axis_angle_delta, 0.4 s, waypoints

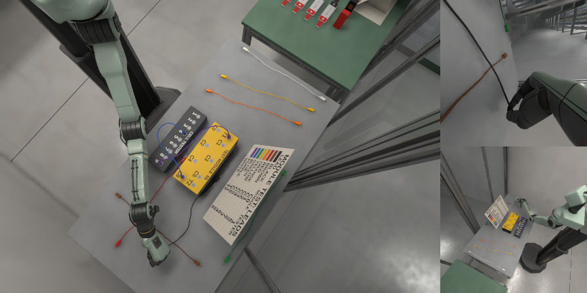R 689 -539 64, 8 -69 -72, 100 5 7, 0, tips 18 42 148, 22 69 150, 8 54 75, -13 51 67. Base. Camera 761 -192 1289, -14 17 -98, 76 65 0

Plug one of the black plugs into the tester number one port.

position: -0.3 9.5 2.5; rotation: 0.98 -0.06 -0.17 16.2; gripper: 0.0; thumb: 0.7 3.3 -1.5; index: 0.6 -3.4 -1.7; middle: 0.0 0.0 0.1; ring: 0.0 0.0 0.0
base: 0.0 0.0 0.0
